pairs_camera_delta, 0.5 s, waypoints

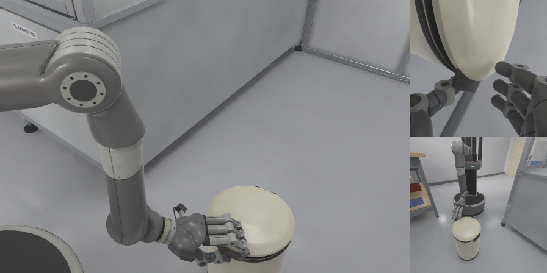R 67 286 905, 85 35 40, 51 -73 -46, 46, tips 0 -36 176, 30 33 178, 0 33 178, -30 33 178. Camera 1203, -1 -76 -65

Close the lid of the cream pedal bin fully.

position x=+0 y=+15 z=+11 rotation rx=+2.2 ry=+0.8 rz=+0.7 grip=+1 thumb thumb_x=+0 thumb_y=+0 thumb_z=+1 index index_x=+0 index_y=+0 index_z=+0 middle middle_x=+0 middle_y=+0 middle_z=+0 ring ring_x=+0 ring_y=+0 ring_z=+0
